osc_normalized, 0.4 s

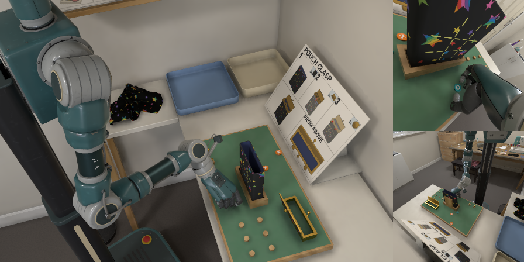R 335 -264 26, 0 0 -100, 28 -96 0, 18, tips 17 23 107, 17 70 108, 7 43 74, -10 41 66, -22 39 59. Base. Camera -58 -823 1066, 34 61 -72, 82 -57 -9

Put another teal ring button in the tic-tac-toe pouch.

[0.000, 0.001, -0.016, 0.000, 0.000, 0.000, 0.71, 0.000, 0.032, -0.001, -0.001, -0.026, 0.002, 0.000, 0.000, 0.000, 0.000, 0.000, 0.000, 0.000, 0.000, 0.000, 0.000, 0.000, 0.000]
